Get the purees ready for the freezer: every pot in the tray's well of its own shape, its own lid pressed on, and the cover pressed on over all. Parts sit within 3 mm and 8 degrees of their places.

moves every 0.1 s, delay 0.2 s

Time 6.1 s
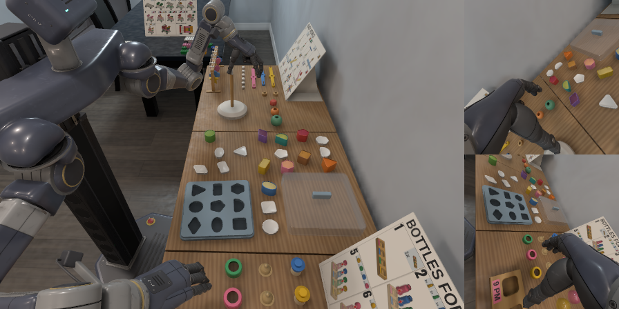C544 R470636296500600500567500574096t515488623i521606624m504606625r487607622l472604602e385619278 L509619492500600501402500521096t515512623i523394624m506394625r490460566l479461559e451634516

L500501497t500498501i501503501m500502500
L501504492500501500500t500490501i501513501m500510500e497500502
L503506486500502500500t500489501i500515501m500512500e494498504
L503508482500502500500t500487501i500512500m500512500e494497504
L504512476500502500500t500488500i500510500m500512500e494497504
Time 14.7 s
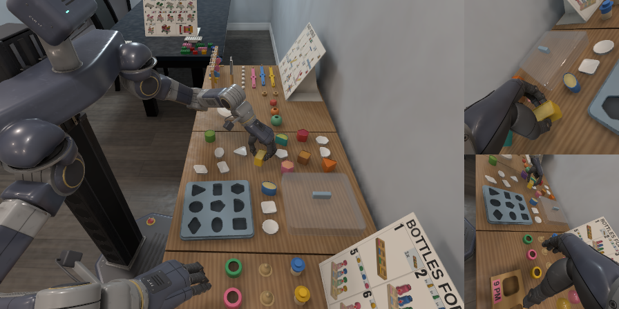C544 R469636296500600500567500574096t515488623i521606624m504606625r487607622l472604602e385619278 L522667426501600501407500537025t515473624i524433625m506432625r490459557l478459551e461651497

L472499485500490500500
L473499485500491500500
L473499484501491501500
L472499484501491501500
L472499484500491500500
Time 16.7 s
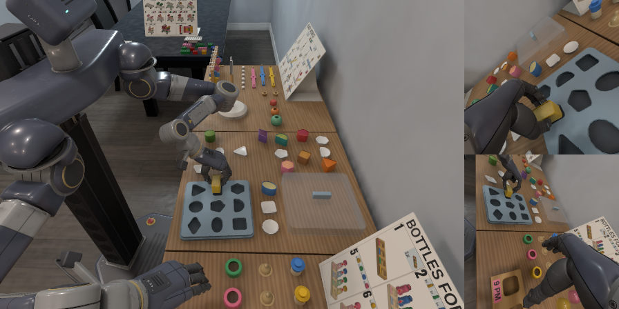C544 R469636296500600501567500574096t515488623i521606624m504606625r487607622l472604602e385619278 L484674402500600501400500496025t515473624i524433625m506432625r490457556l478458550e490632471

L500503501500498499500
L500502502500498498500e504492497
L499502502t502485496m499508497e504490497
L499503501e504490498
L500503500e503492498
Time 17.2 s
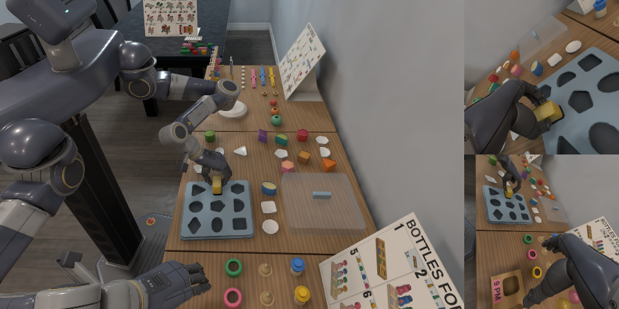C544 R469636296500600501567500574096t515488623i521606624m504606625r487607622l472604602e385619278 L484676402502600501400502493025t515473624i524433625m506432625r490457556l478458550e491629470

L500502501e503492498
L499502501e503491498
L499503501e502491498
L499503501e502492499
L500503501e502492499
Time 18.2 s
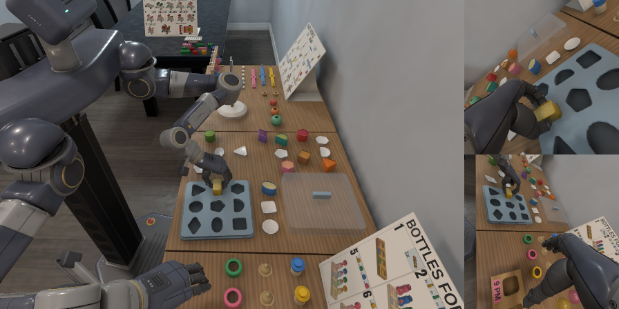C544 R469636296500600501567500574096t515488623i521606624m504606625r487607622l472604602e385619278 L484679402502600501400502493025t516473624i524433625m505433625r490457556l478458550e494622468

L500501501
L500501501
L499501501
L499501501
L499501501
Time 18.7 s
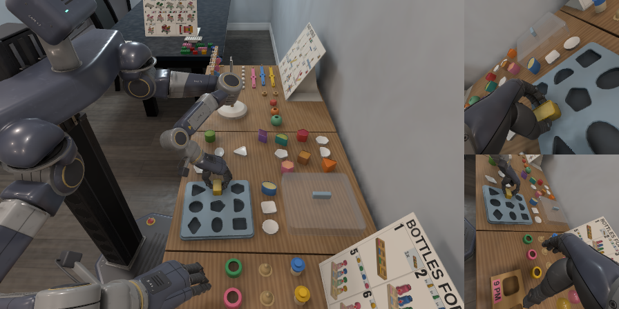C544 R469636296500600501567500574096t515488623i521606624m504606625r487607622l472604602e385619278 L484680402502600501400502493025t516473624i524433625m505433625r490457556l478458550e494622468

hold
L500501501
L500502501
L499499501t500485497
hold
L500500501
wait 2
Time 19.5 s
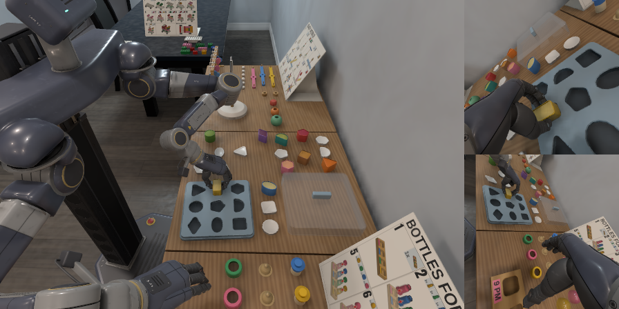C544 R469636296500600501567500574096t515488623i521606624m504606625r487607622l472604602e385619278 L484680402502600501400502493025t515474624i524434625m505433624r490457556l478458550e494622468

hold
Lt501489497i499506498m500505498
Lt500497500i500502500m500501500
Lt500501500i500499500m500499500
Lt500502500i500498500m500498500
Lt500503500i500496500m500497500
Lt500505500i500495500m500496500
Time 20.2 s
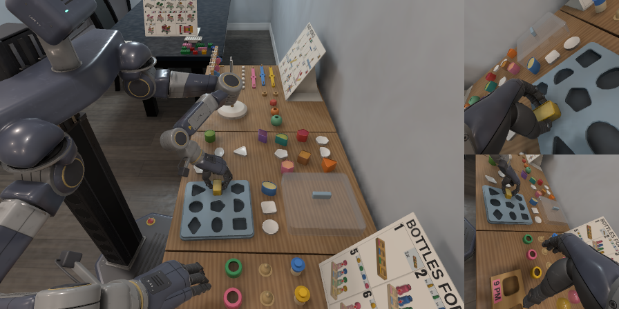C544 R469636296500600501567500574096t515488623i521606624m504606625r487607622l472604602e385619278 L484680402502600501400502493029t515476625i524432625m505431625r490457556l478458550e494622468

Lr500501502l500501501
Lt500502500r500502506l501502505
Li500499500m501499500r500502505l501503505
Lr500503505l501502506
Lr500502503
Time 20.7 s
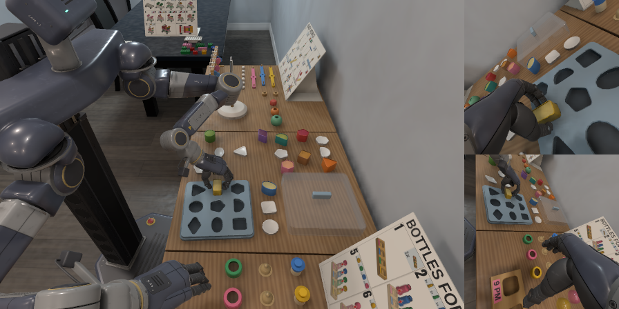C544 R469636296500600501567500574096t515488623i521606624m504606625r487607622l472604602e385619278 L484680402502600501400502493037t515480625i524427625m506428625r490459559l478460553e494622468

Lr500501503l500500503
hold
hold
L499495501r500499501l500500501
L499490502r500499501
L499482501r500499501e504485498
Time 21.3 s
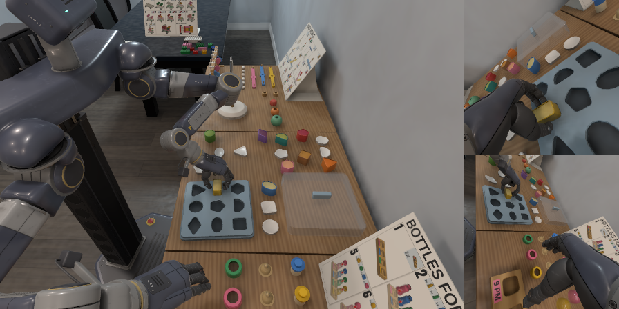C544 R469636296500600501567500574096t515488623i521606624m504606625r487607622l472604602e385619278 L484680402502600501400502493038t515480625i524427625m506427625r490461564l479461559e494622468

L501476501r500500501e506472497
L509473503r500500501e504461504
L518474505t500504499i500496500m500496500e500463515
L527482507t500510499i500489500m500489500
L534492509t500510500i500490500
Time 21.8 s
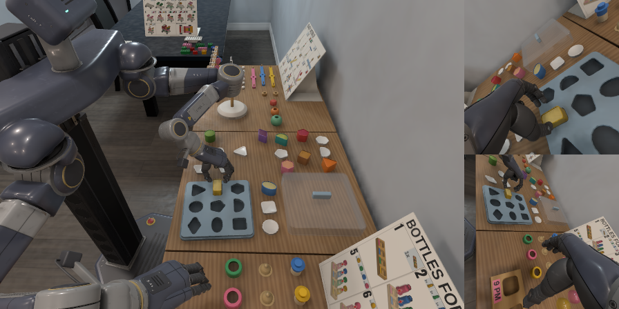C544 R469636296500600501567500574096t515488623i521606624m504606625r487607622l472604602e385619278 L486670403502600501400502493038t515480625i524427625m506427625r490460566l479461559e495611469

L536498510e491492529
Re502502499 L537498510
L536500510499501500500e492495521
L536500510
L537498510
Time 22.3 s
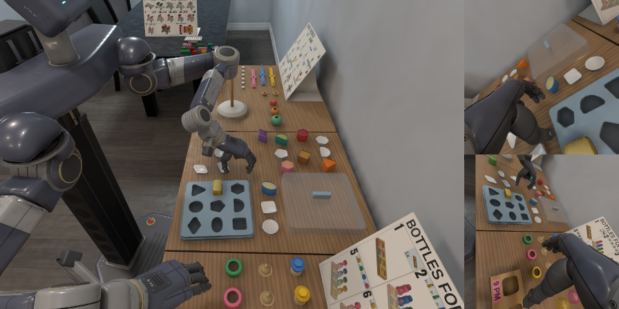C544 R469636296500600500567500574096t515488623i521606624m504606625r487607622l472604602e385618279 L504665407502600501400502493059t515490624i524417625m506416625r490460566l479461559e491604482

L536500510
L537500511500500500500e496498508
L538500512
L537500511
L536500510
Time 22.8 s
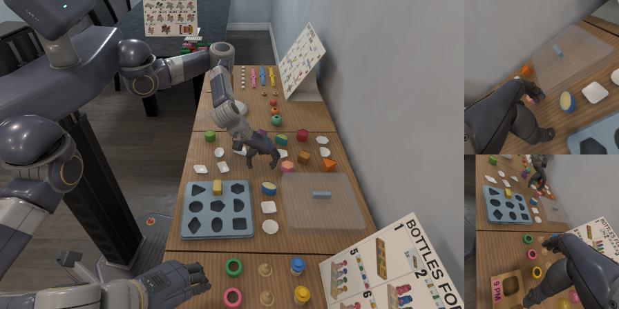C544 R469636296500600500567500574096t515488623i521606624m504606625r487607622l472604602e385618279 L525665413501600501400501494059t515490624i524417625m506416625r490460566l479461559e488602490

L537499510500501499500e500500500
Re502501498 L537500510
L536500509e503502495
L536499509499500500500
L536498509
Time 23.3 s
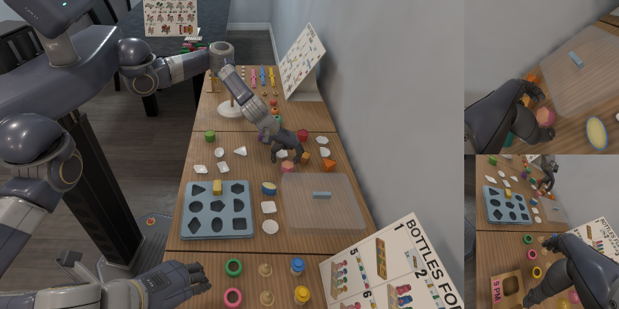C544 R469636296500600500567500574096t515488623i521606624m504606625r487607622l472604602e385618279 L546666419501600501400501495059t515490624i524417625m506416625r490460566l479461559e487603491

L535501510500501500500
L536500510
L537500510e507503484
L538499510
L537499510
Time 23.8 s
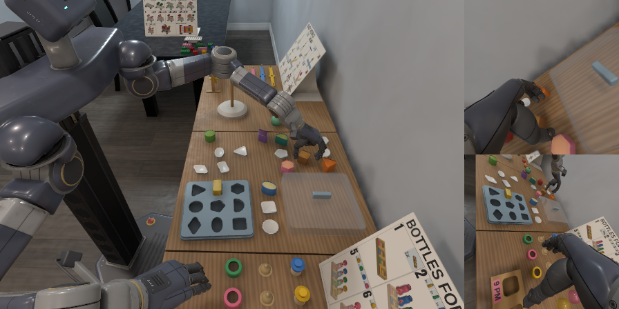C544 R469636296500600500567500574096t515488623i521606624m504606625r487607622l472604602e385618279 L567666424500600501400500496059t515490624i524417625m506416625r490460566l479461559e490606486

L536503509500500500500
L533508508
L524519507
L514530506
L506529503
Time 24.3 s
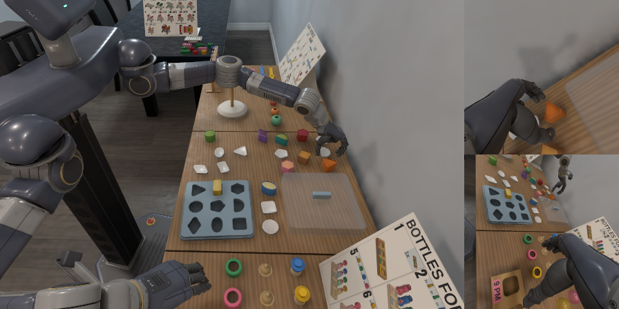C544 R469636296500600500567500574096t515488623i521606624m504606625r487607622l472604602e384618279 L587667429499600501400499496059t515490624i524417625m506416625r490460566l479461559e494609473

L501523501
L498514500
L498507500
L498503500
hold
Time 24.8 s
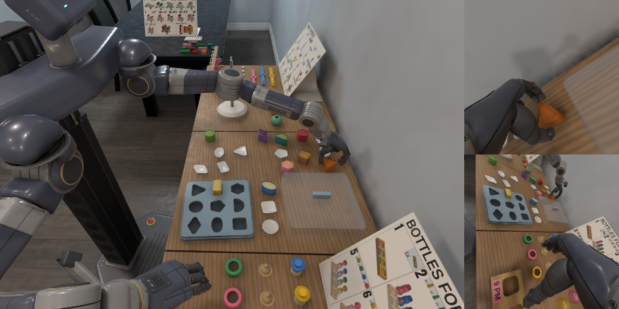C544 R469636296500600500567500574096t515488623i521606624m504606625r487607622l472604602e384618279 L591681431499600501400499496059t515490624i524417625m506416625r490460566l479461559e495616466

hold
hold
L498498500t500497500i500501500
L497497499t501492500i500503500m500502500r500500499l500500499
Lt500495500i500504500m500503500r499500500l501500500
Lt500495500i500505500m500505500r499500500
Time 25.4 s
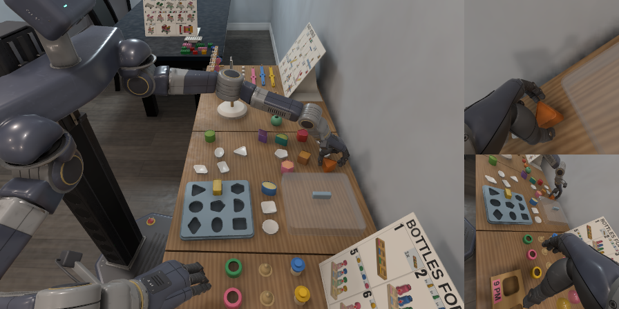C544 R469636296500600500567500574096t515488623i521606624m504606625r487607622l472604602e384618279 L591681430500600501400500496059t515490624i524417625m506416625r490460566l479461559e495617466

Lt500496500i500505500m500505500r500500501l500500501
Li500505500m500505500
Lt500496500i500505500m500504500
Lt500496500i500505500m500504500
Lt500500499i500505500m500501500
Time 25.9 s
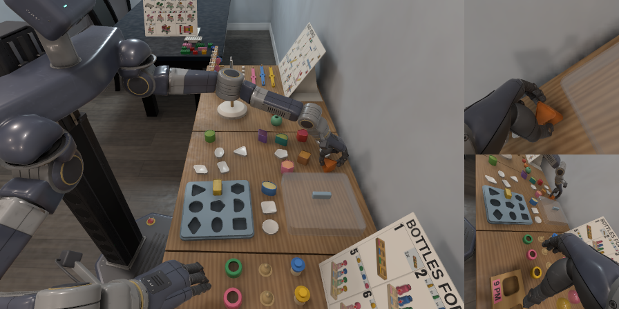C544 R469636296500600500567500574096t515488623i521606624m504606625r487607622l472604602e384618279 L591681430500600501400500496043t515482625i524424625m506423625r490460566l479461560e495617466

Li499500500
Lt500493499i499502500m500503500r500500499l500500499
Lt501485498i499504499m500506499r500500497l501500497
Lt501481497i500507499m500508498
Lt501484497r500500497l501499497
